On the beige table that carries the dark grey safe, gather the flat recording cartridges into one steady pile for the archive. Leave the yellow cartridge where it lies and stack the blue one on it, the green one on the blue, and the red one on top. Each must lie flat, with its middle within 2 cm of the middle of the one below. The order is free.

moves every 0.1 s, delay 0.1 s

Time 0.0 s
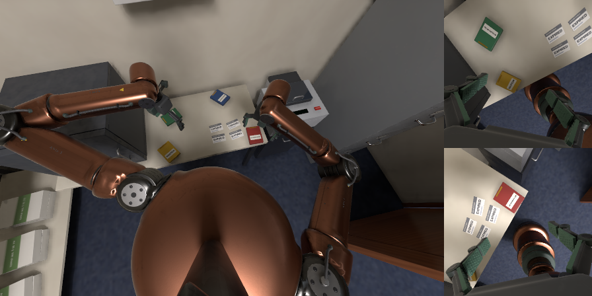C569 R548666337500600500586500449138e609636283 L438660347500600499586500449138e362589299

hold
R500497499 L500497500
R500489499e500487498 L500489499e497508502
R500479499e500475496 L500480499e495511505
R500471500e499466495 L500472499e495509507
R500470499e498467495 L499471499500500500500e498502507
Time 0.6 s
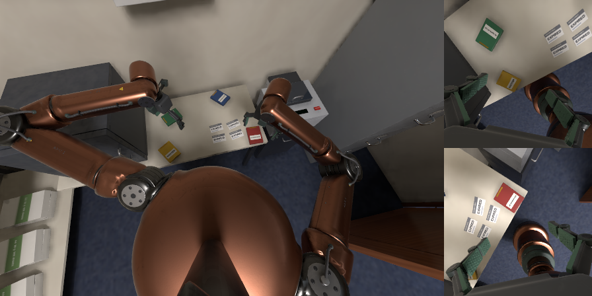C569 R548665338500600500586500449138e610634283 L438659348500600500586500449138e362594301

R500473500e498469495 L500472500e499497506
R500476500e498472495 L501475500e500493506
R500480500e498475495 L501479500e500493506
R500486500e498480494 L500486500e500497505
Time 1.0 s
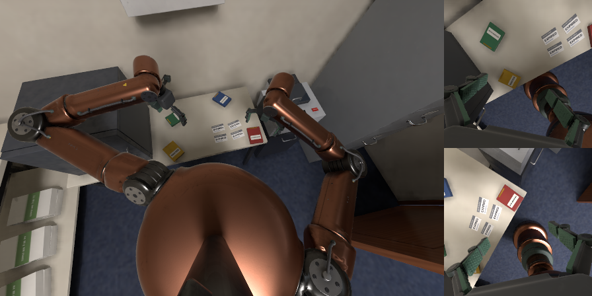C569 R551664343500600500586500449138e612631286 L441658353500600500586499448138e364603308

R501495500 Le501503504
L500499500
hold
L501499500
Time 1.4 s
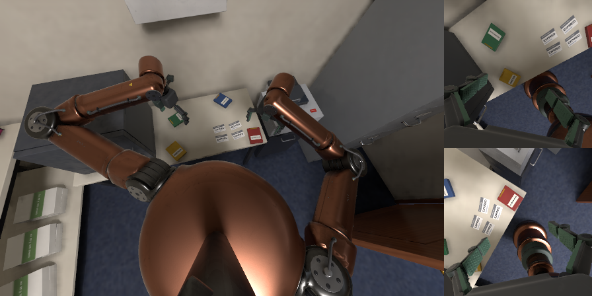C569 R553667346500600500586500449138e613633287 L443661356500600499586499449138e366609312

hold
hold
hold
R500499500 L501500500e501504502
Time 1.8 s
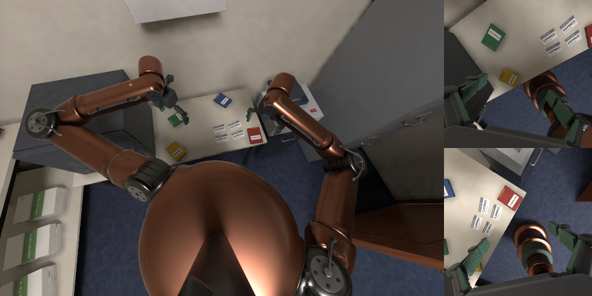C569 R553667346500600500586500449138e613632287 L443661356500600500586500449138e366609312

L502501501500501500500e501505503
L503502502499503499500e502505504
L504504504499504499500e501505504
L506506506499505498500e502506505
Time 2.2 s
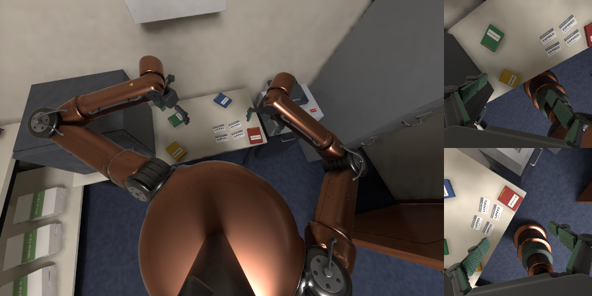C569 R552667346500600500586500449138e613632287 L443661356501600499585499447138e366610313

L507507507499506498500e503507507
L508508508499507497500e504509508
L510509509499508497500e506510511
L512511510499509497500e506510512
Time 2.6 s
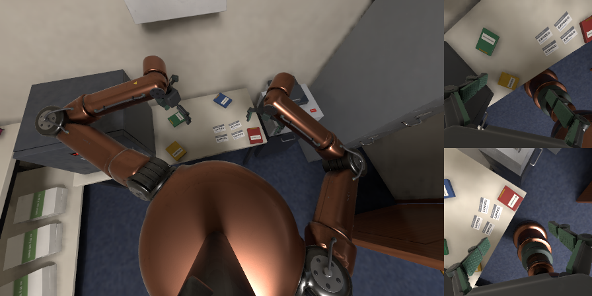C569 R553667346500600500586500449138e613632287 L446664359504600497580495440138e367613316

Re500501501 L513512512499511497500e508511513
L515513513499512496500e508512513
Re500499500 L516514514499513496500e510512515
L518515513500513497500e510512516
